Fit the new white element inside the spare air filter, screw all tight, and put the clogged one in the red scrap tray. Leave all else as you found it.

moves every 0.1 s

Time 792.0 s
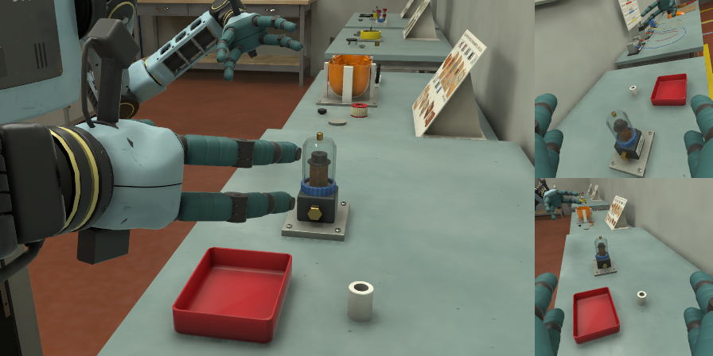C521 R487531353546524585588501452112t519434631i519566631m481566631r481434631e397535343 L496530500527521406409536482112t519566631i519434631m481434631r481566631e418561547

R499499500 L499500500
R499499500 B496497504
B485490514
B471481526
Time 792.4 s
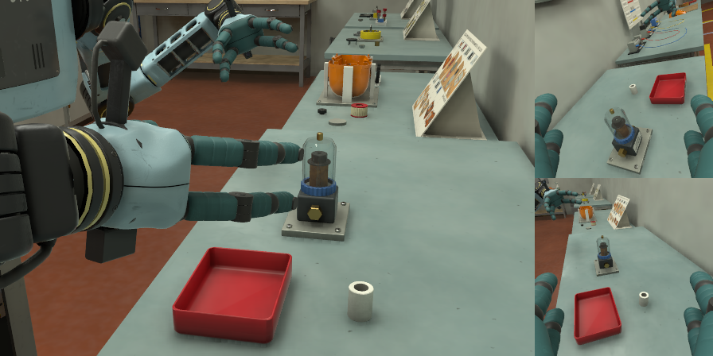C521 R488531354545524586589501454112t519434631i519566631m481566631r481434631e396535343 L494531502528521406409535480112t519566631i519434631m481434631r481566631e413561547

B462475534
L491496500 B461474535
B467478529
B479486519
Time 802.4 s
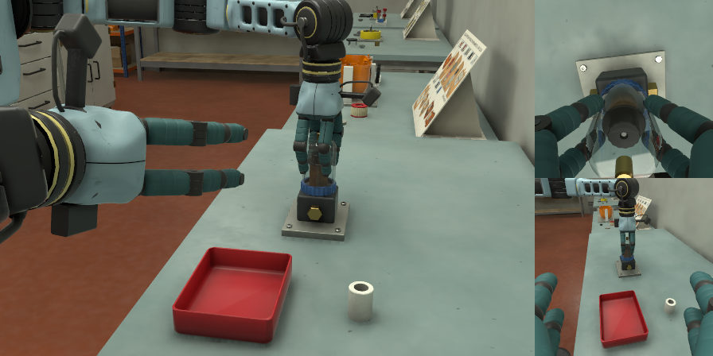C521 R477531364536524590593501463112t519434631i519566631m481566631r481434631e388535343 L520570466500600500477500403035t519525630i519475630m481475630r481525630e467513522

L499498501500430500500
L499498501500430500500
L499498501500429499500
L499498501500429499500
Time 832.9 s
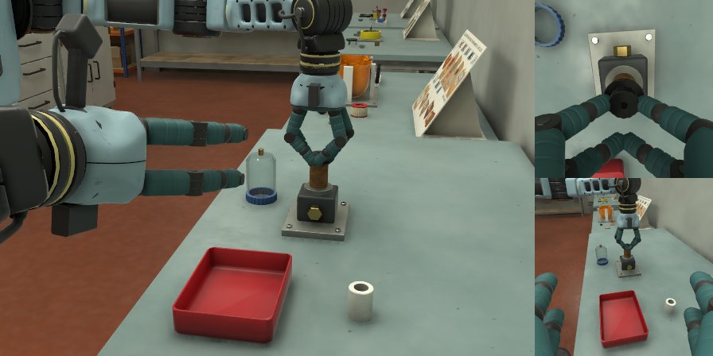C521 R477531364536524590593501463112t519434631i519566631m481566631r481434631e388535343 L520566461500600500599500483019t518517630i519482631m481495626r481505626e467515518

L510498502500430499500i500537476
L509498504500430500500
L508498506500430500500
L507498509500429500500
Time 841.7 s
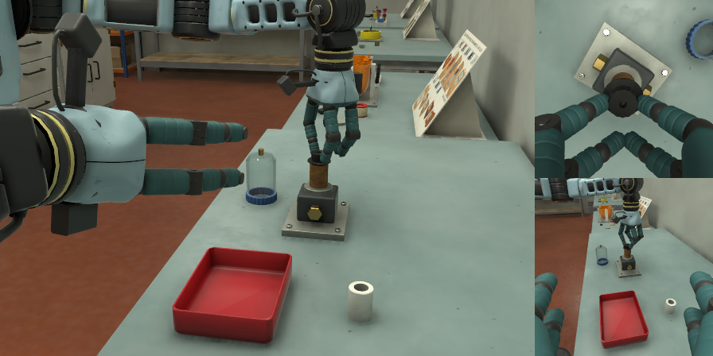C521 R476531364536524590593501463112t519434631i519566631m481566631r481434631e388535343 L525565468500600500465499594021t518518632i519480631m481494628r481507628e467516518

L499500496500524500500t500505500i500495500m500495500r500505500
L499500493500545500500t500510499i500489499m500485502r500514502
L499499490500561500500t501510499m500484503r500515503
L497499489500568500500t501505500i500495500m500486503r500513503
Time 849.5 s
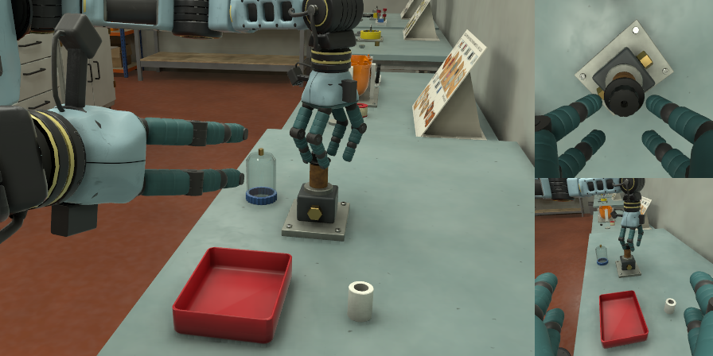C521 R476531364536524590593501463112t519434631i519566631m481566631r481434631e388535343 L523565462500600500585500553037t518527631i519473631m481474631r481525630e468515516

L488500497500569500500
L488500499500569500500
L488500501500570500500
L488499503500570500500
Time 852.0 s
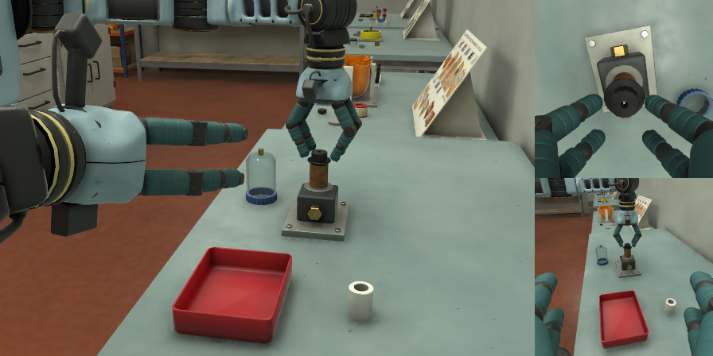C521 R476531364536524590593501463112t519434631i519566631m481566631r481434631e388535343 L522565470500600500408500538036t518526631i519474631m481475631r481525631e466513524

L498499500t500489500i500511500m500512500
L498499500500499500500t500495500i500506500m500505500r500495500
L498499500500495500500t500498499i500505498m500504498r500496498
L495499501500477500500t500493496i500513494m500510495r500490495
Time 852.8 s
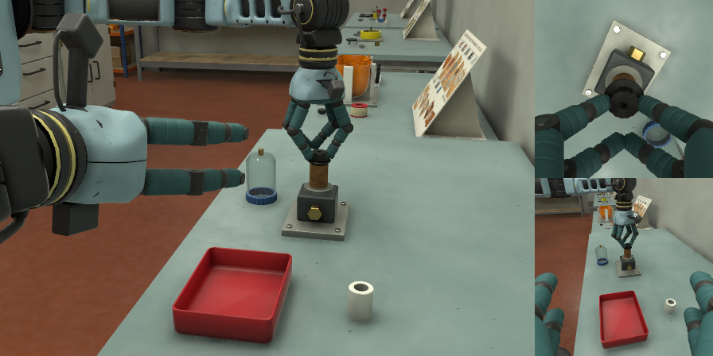C521 R477531364536524590593501463112t519434631i519566631m481566631r481434631e388535343 L519565470500600500406500465020t518518630i519482630m481494626r481506626e466513526

L489498494500430500500
L490498492500430500500i500521492e501498497
L492499491499430500500
L494499490499430499500
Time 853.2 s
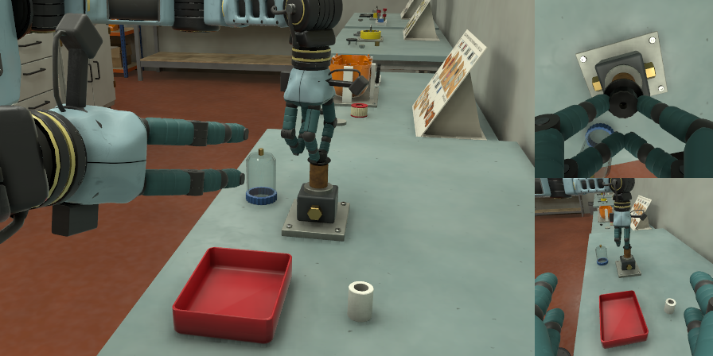C521 R477531364536524590593501463112t519434631i519566631m481566631r481434631e388535343 L516565468500600500463500407020t518517630i519481631m481495627r481506627e466513526

L496499489500430499500
L499498489500430500500
L501498489500430500500
L503498490500430500500
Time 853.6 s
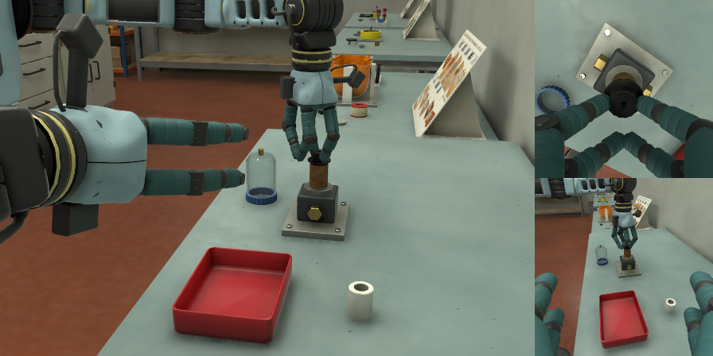C521 R477531364536524590593501463112t519434631i519566631m481566631r481434631e388535343 L516565464500600500545500411020t518517630i519481631m481495627r481506627e466514523

L505499491500430500500
L507499493500430499500
L508498495500430499500
L509498497500430499500
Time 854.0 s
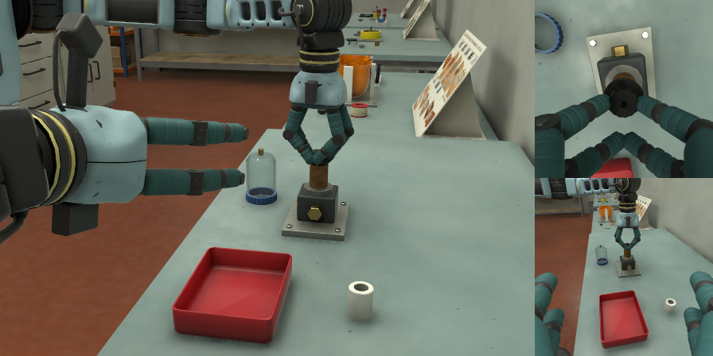C521 R477531364536524590593501463112t519434631i519566631m481566631r481434631e388535343 L519565461500600500597500474020t518518630i519482631m481495627r481506627e467514519

L509499499500430500500
L509499502500430500500
L508498504500430499500
L508498506500430499500
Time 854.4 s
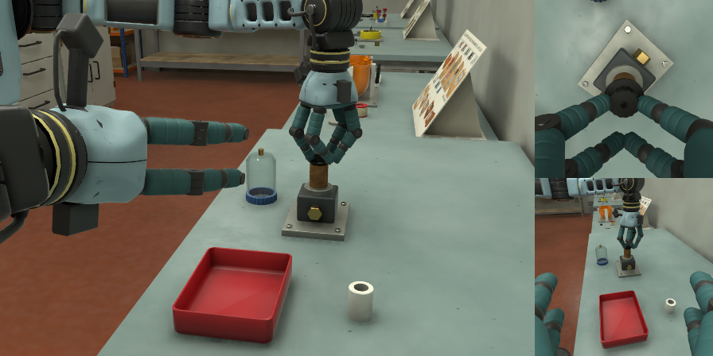C521 R477531364536524590593501463112t519434631i519566631m481566631r481434631e388535343 L523565462499600500589501546020t518518630i519482631m481495627r481506627e468515516

L506498508500430499500
L504499509500430500500
L502498510500430500500
L500498511500430500500
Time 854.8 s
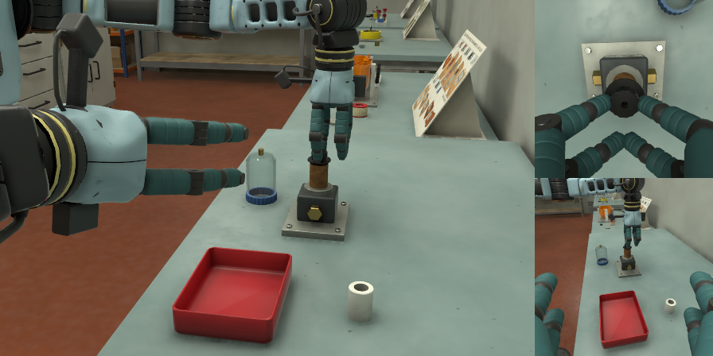C521 R477531364536524590593501463112t519434631i519566631m481566631r481434631e388535343 L525565465500600500515500599020t518518630i519482631m481495627r481506627e468515516

L498498511500434500500
L497499507500454500500
L498499504500476500500
hold
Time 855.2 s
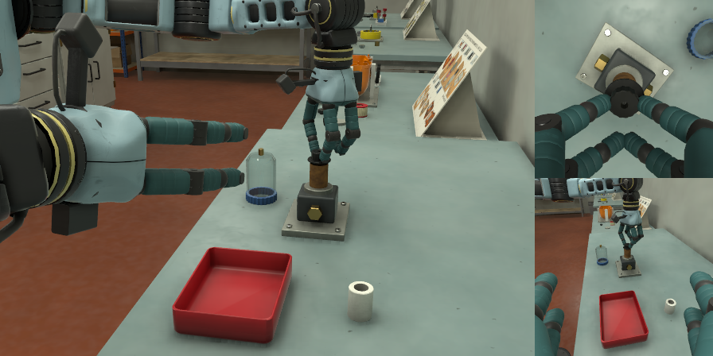C521 R477531364536524590593501463112t519434631i519566631m481566631r481434631e388535343 L525565468500600500464500593020t518518630i519482631m481495627r481506627e467516519

Lt501488496i499518492m500506497r500494497
Lt501493498i499512496m500500499r500500501
Lt501494499i499510497m500501500r500499500
Lt500498499i500503499m500501500r500499500
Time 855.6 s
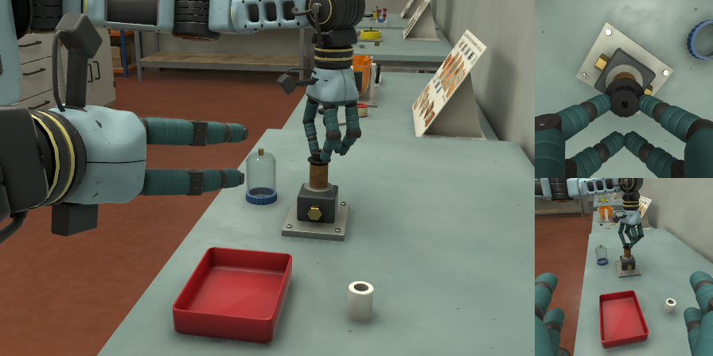C521 R477531364536524590593501463112t519434631i519566631m481566631r481434631e388535343 L525565468500600500464500593021t519519631i519482631m481493627r481507628e467516519

L498499500500501500500t499500500i500499500m500499500r500500499
Lt499503500i500497500m500498500r500503500
L498499499500504500500t500504500i500495500m500496500r500505500
L499499496500523500500t500508500i500492500m500486502r500514502
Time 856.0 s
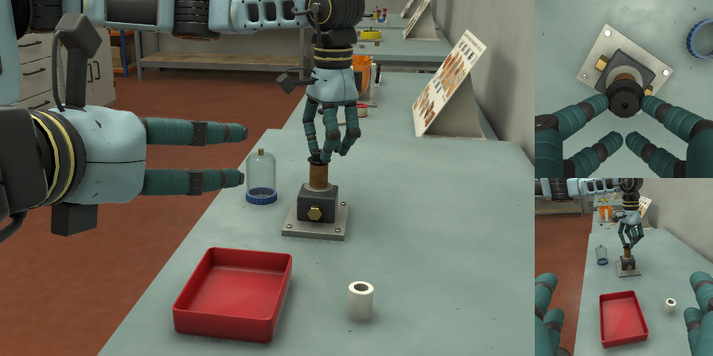C521 R476531364536524590593501463112t519434631i519566631m481566631r481434631e388535343 L525565467500600500467500595028t518523631i519478631m481491628r481510628e467516519

L500499493500544500500t501506500i500494500m500484503r500514503
L499499491500561500500t500503500m500486503r500513503
L497499490500567500500m500491502r500508502
L495499490500569500500t500499500r500505501
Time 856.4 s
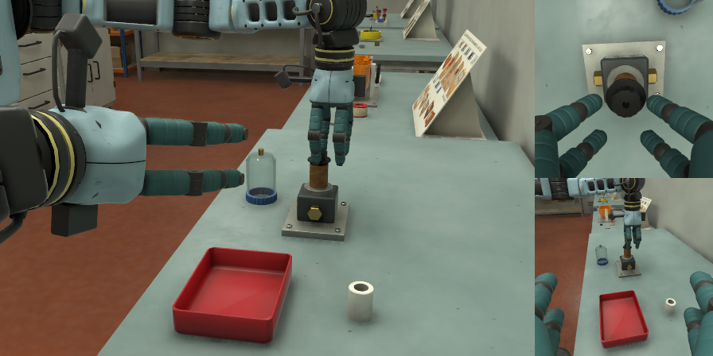C521 R477531364536524590593501463112t519434631i519566631m481566631r481434631e388535343 L525565464500600500536500593038t518527631i519473631m481476631r481524631e468515516

L493499492500569500500
L491500493500569500500
L490500494500569500500m500499500
L489499496500569500500
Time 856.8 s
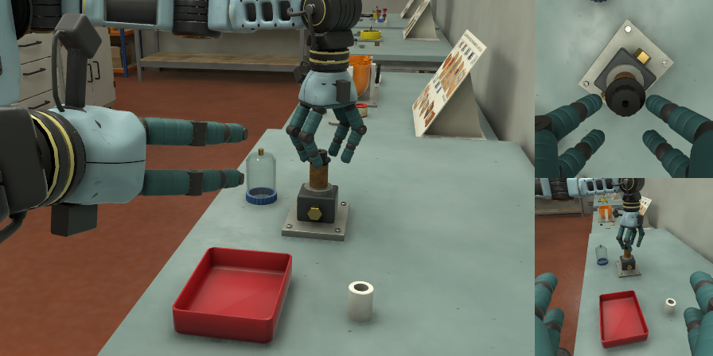C521 R476531364536524590593501463112t519434631i519566631m481566631r481434631e388535343 L522565461500600500593500536037t518526631i519473631m481474631r481526631e468515516

L488499499500569500500
L487499502500569500500e500496507
L488500504500569500500
L489499506499569500500
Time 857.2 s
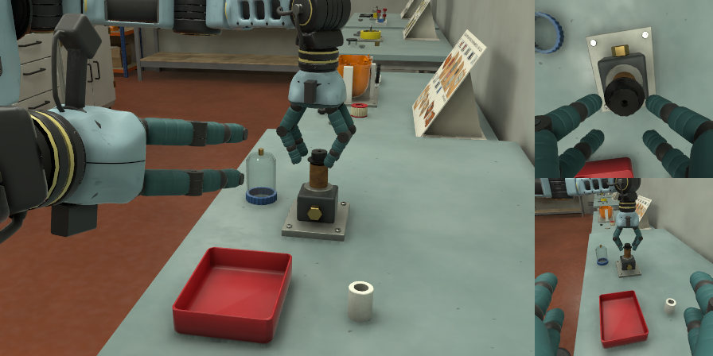C521 R476531364536524590593501463112t519434631i519566631m481566631r481434631e388535343 L518565462500600501589500455037t518526631i519473631m481474631r481526631e467514519

L490499507499569501500
L492499509500569500500
L493500510500569500500
L496500511500569500500
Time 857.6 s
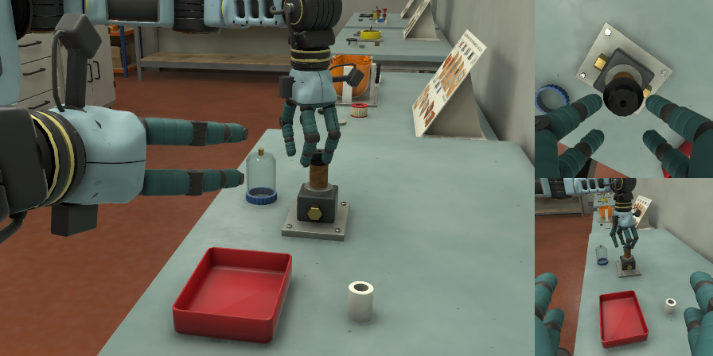C521 R476531364536524590593501463112t519434631i519566631m481566631r481434631e388535343 L516565465500600500527500404037t518526631i519473631m481474631r481526631e466514523

L498499512500569500500
L500499512500569500500
L502499511500569500500
L505500510500569500500
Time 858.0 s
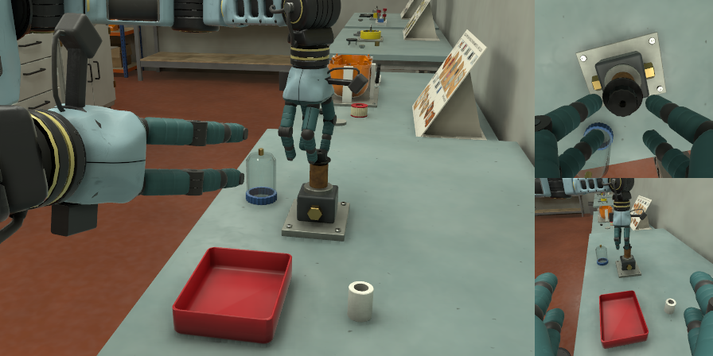C521 R476531364536524590593501463112t519434631i519566631m481566631r481434631e388535343 L516565468500600500447500415037t518526631i519473631m481474631r481526631e466513526

L507500509500569500500
L508499507500569500500
L509499505500569500500
L510499502500569500500
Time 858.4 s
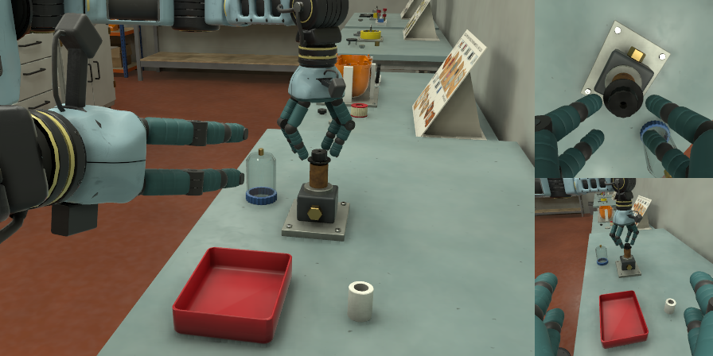C521 R477531364536524590593501463112t519434631i519566631m481566631r481434631e388535343 L520565471500600500402500482037t518526631i519473631m481474631r481526631e466513526

L509500500500565500500
L506499499500546500500
L502499500500524500500
hold
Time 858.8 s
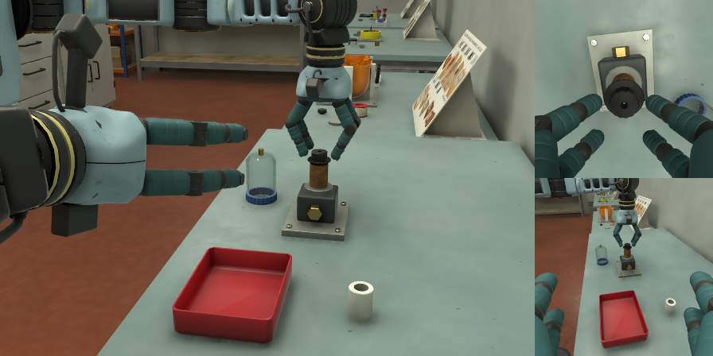C521 R477531364536524590593501463112t519434631i519566631m481566631r481434631e388535343 L522565470499600500406499533037t518526631i519473631m481474631r481526631e466513524

hold
hold
L499500501500499499500t500495500i500506500m500506500r500495500
L499501501t500489500i500512500m500512500r500489500
L499501501501499499500t500489500i500512500m500512500r500489500
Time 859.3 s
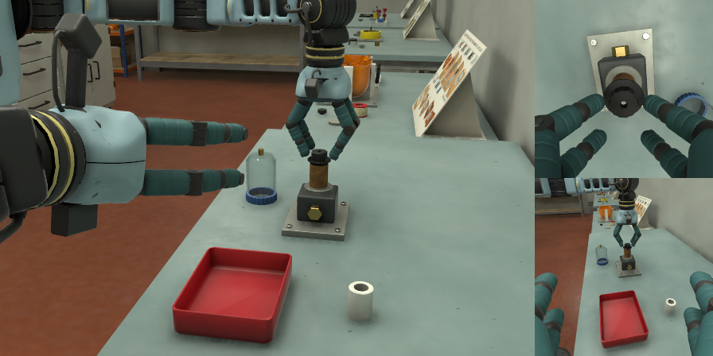C521 R477531364536524590593501463112t519434631i519566631m481566631r481434631e388535343 L522565470500600500405500533028t518522631i519478631m481478631r481522631e466513524

L498500501500495499500t500499500i500502500m500502500r500498500
L495499501500475499500t500496498i500508497m500506498r500494498
L491500501500452500500t500491496i500516493m500512494r500488494
L489500500500435500500t500487495i500521491m500518492r500482492e498499505
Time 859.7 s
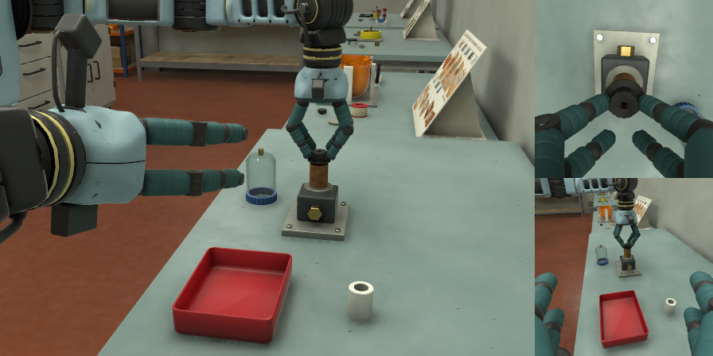C521 R477531364536524590593501463112t519434631i519566631m481566631r481434631e388535343 L521565471501600500400501508021t518519630i519481631m481487629r481514629e466513525

L488499498499429500500r500486494
L488499495499427499500t500486495i500521491m500509496r500491496
L489499493499426500500i500521492
L491499491499425500500
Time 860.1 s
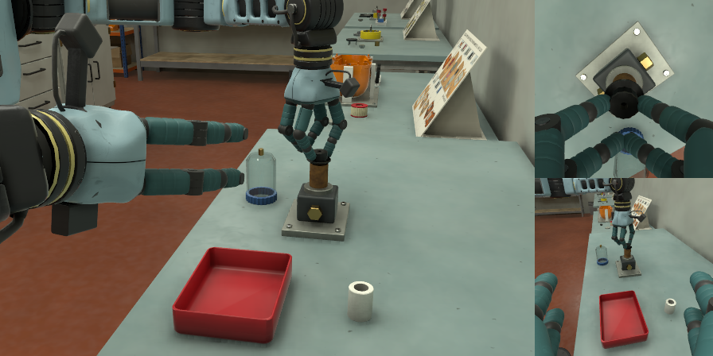C521 R477531364536524590593501463112t519434631i519566631m481566631r481434631e388536343 L517565469501600500429501429020t518518630i519482630m481494626r481506626e465513527

L493499490499425500500
L496499489500426500500
L498499489500426500500
L501499489500426500500
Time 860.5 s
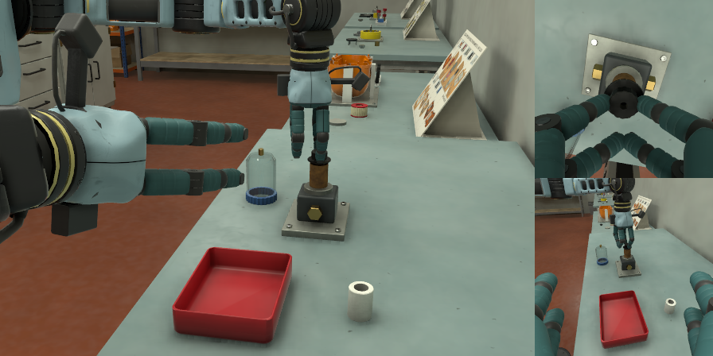C521 R477531364536524590593501463112t519434631i519566631m481566631r481434631e388536343 L516565465500600501511501401020t518517630i519482631m481494626r481506626e466514524

L503499489499425499500
L506499491499426499500
L507499493499426499500
L509499495499426500500
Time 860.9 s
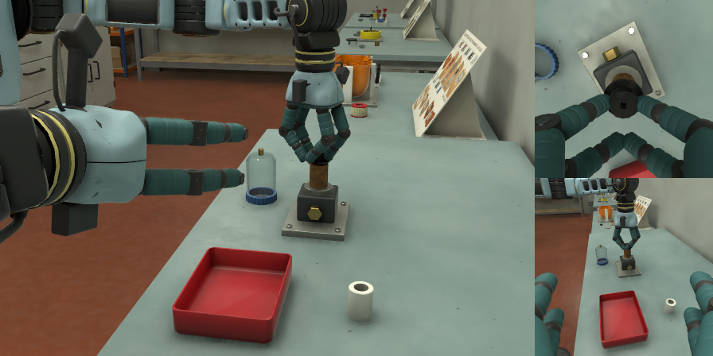C521 R477531364536524590593501463112t519434631i519566631m481566631r481434631e388536343 L518565462500600500584500446020t518518630i519482631m481494626r481506626e467515520

L510499497500426500500
L510499500500426499500
L510499502500426499500e502498489
L509499505500425499500e501497493
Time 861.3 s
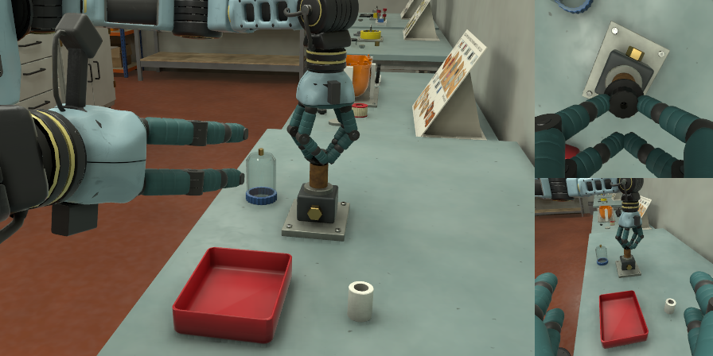C521 R477531364536524590593501463112t519434631i519566631m481566631r481434631e388535343 L522565462500600500595500532019t518518630i519482631m481494626r481506626e468515516

L508498507499425499500
L506498509499426499500
L504499511499426499500
L502499512500426500500
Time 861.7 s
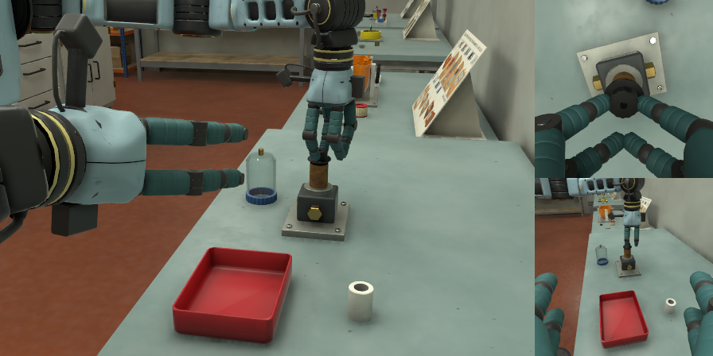C521 R477531364536524590593501463112t519434631i519566631m481566631r481434631e388535343 L525565464501600500534500594020t518518630i519482631m481494626r481506626e468514517

L499499512500430500500
L499497508500451500500
L498496504500474500500
hold
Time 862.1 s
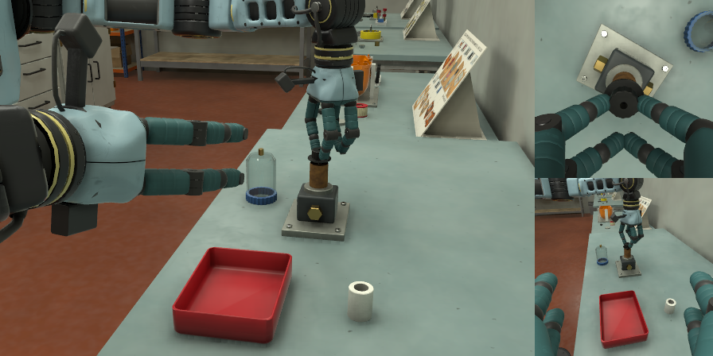C521 R476531364536524590593501463112t519434631i519566631m481566631r481434631e388535343 L525564467500600500471500596020t518518630i519482631m481494626r481506626e467515518

hold
hold
L499491500500505499500
L497482498500511499500
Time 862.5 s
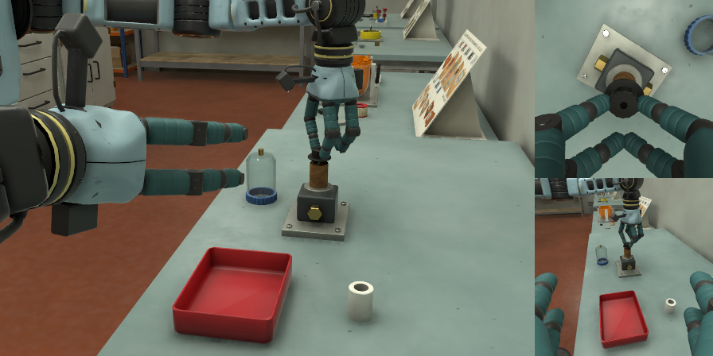C521 R477531364536524590593501463112t519434631i519566631m481566631r481434631e388535343 L525563467500600501470500595020t518518630i519482631m481494626r481506626e467515518

L492470491500525500500t501487496i499522491
L484466484500538500500
L472478474500552501500
L461498468501560501500
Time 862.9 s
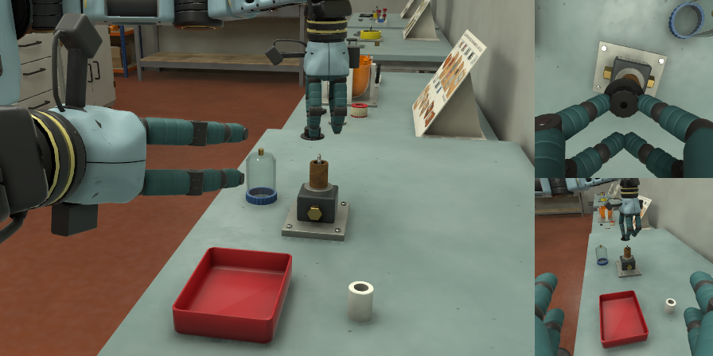C521 R476531364536524590593501463112t519434631i519566631m481566631r481434631e388535343 L521554462501600500509500600020t519518631i519482631m481494626r481506626e468511518

L455524465501564501500
L454543465501565501500
L454556468500566501500
L456560472500566501500
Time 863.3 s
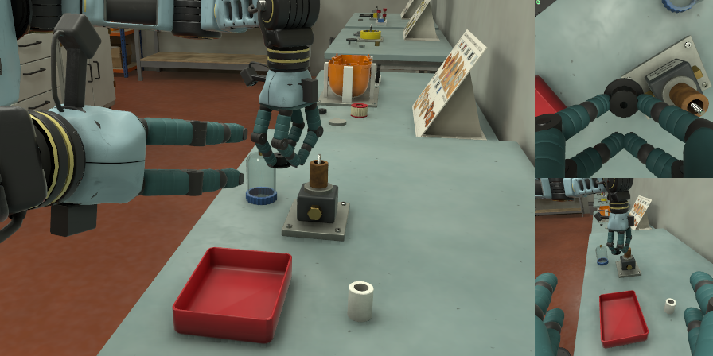C521 R476531364535524590593501463112t519434631i519566631m481566631r481434631e388535343 L506565450501600501577498564020t519518631i519482631m481494626r481506626e468516517

L459560477500564501500
L464558482500560501500
L473550488500550501500
L481539493499537501500
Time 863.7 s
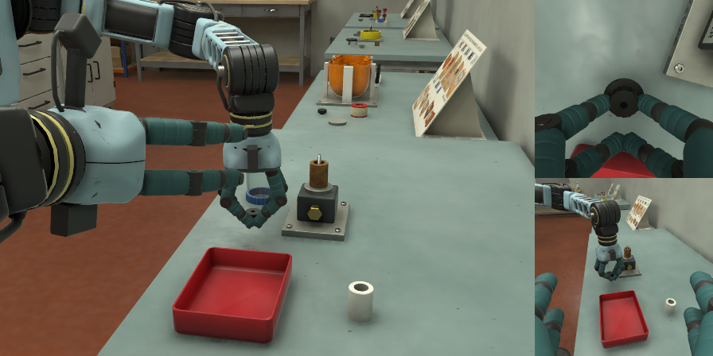C521 R476531364536524590593501463112t519434631i519566631m481566631r481434631e388535343 L493585443501600501600499497019t519518631i519482631m481494626r481506626e466524514

L490525498499521500500
L495514500499510500500
L498506501
hold
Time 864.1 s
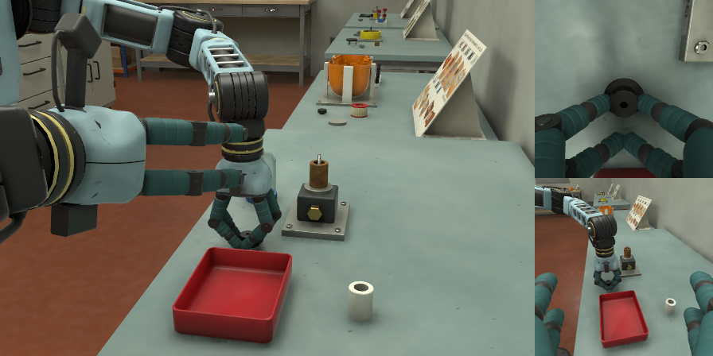C521 R476531364536524590593501463112t519434631i519566631m481566631r481434631e388535343 L491592442500600500597500478019t519518631i519482631m481494626r481506626e466527514

hold
L499500501500499500500t500490497i500517494m500506498r500494498
L499500501500498500500t500497499i500506498m500502499r500498499
Lt500501500i500499500m500499500r500501500
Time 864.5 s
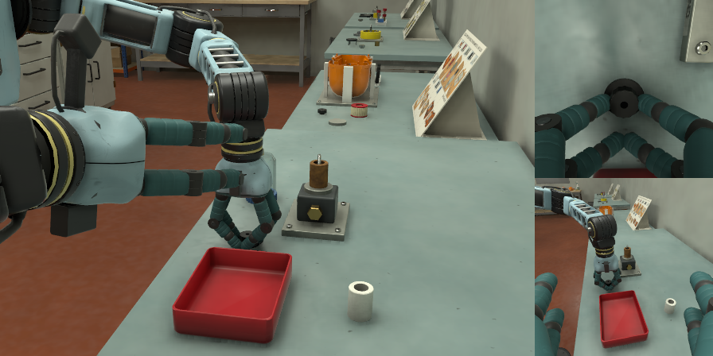C521 R476531364536524590593501463112t519434631i519566631m481566631r481434631e388535343 L491592442500600501598500479021t519519631i519482631m481494627r481507627e466527514

L500499501t500503500i500497500m500497500r500503500
L500493503499503498500t500505500i500495500m500495500r500505500
L502484506499508496500t500516500i500484500m500480503r500519503
L506469514499520490500t500513500i500487500m500478504r500521504
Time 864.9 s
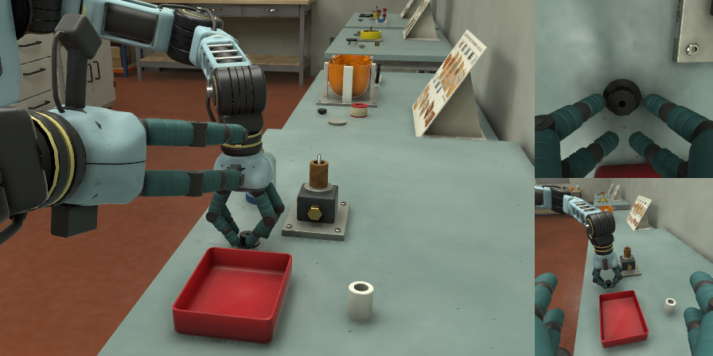C521 R477531364536524590593501463112t519434631i519566631m481566631r481434631e388535343 L491590443502600500597498476033t519525631i519476631m481488628r481513627e466526516

L510457523499533484500t500508500i500491500m500481503r500519503
L516448534502546477500m500489502
L521446542505553472500m500494501r500506501
L527450546510556469500e480472555
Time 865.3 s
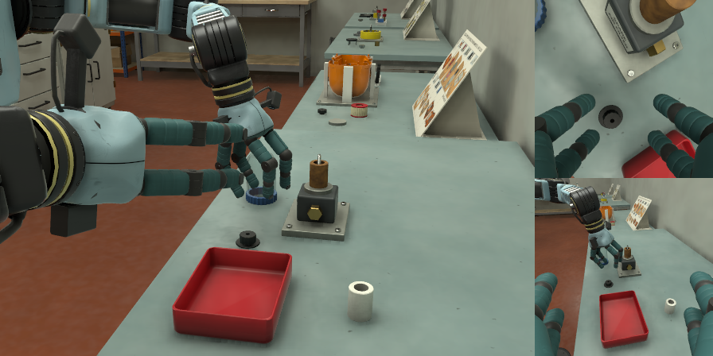C521 R476531364535524590593501463112t519434631i519566631m481566631r481434631e388535343 L498572455530595493565474428050t519533631i519467631m481469631r481531631e464518530

L532456545515556468500m500498500r500502501
L536470538520553466500
L537484528523549466500r500501500
L534500515523541469500
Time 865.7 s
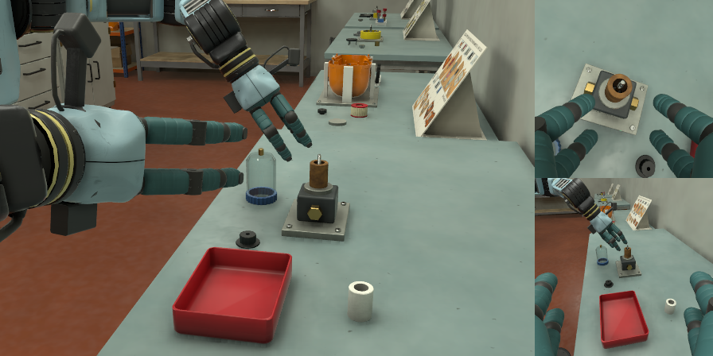C521 R476531364536524590593501463112t519434631i519566631m481566631r481434631e388535343 L511562467558580485499482402050t519533631i519467631m481467631r481533631e455512547

L529512504520531475500
L524519497513519483500
L520520495507510491500
L515517496
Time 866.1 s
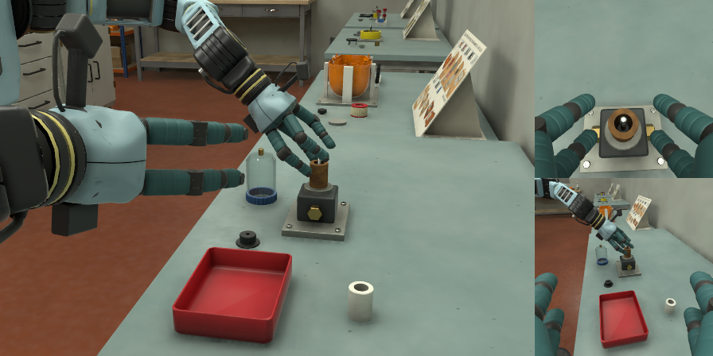C521 R477531364536524590593501463112t519434631i519566631m481566631r481434631e388535343 L520568466569570482474500403050t519533631i519467631m481467631r481533631e455514547

L511512497
L505507498
hold
hold
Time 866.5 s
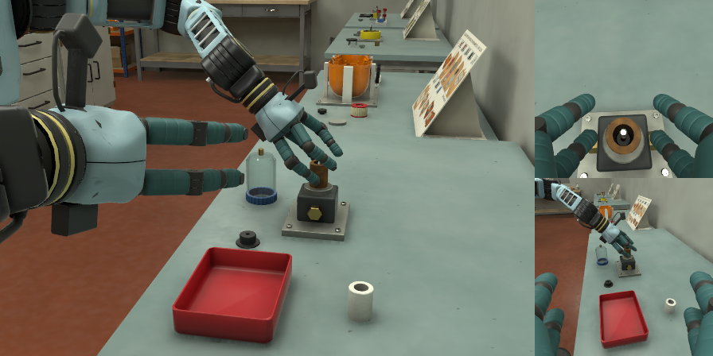C521 R477531364536524590593501463112t519434631i519566631m481566631r481434631e388535343 L522570465569570482474500403050t519533631i519467631m481467631r481533631e456515545

L499500500500500499500
hold
hold
hold
L499499501500499500500t499494500i500506500m500506500r500494500
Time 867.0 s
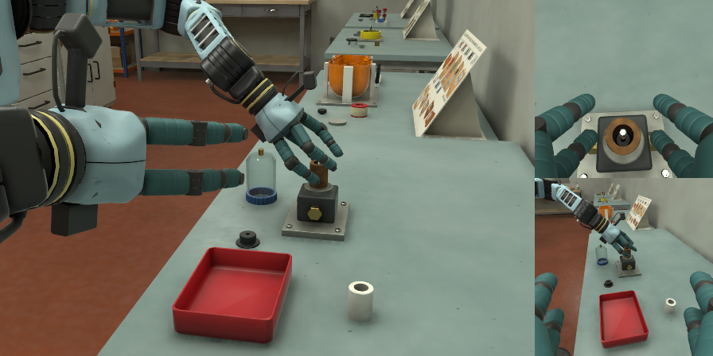C521 R477531364536524590593501463112t519434631i519566631m481566631r481434631e388535343 L522570465570570482474501403050t519533631i519467631m481467631r481533631e456516545

L499499502t499488500i500512500m500512500r500488500
Lt500488500i500512500m500512500r500488500
Lt500488500i500513500m500512500r500488500
Lt500498499i500504499m500504499r500496499
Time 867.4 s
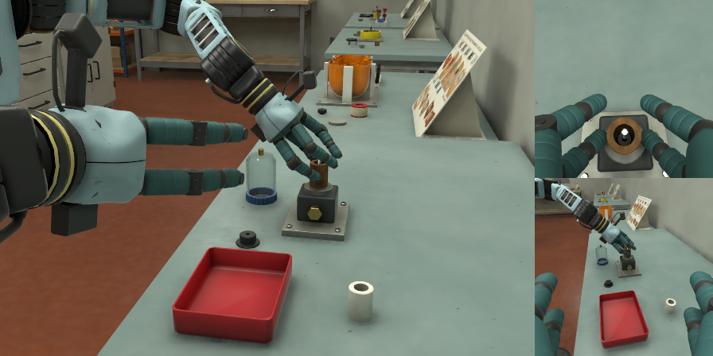C521 R476531364536524590593501463112t519434631i519566631m481566631r481434631e388535343 L522570466570570482475501403025t519520631i519479631m481478631r481522631e456516545

L499499500t500496498i500508497m500508497r500492497
L499493500t500494497i500511495m500514495r500486495
L499485500t500492497i500513495m500516494r500484494
L498471500
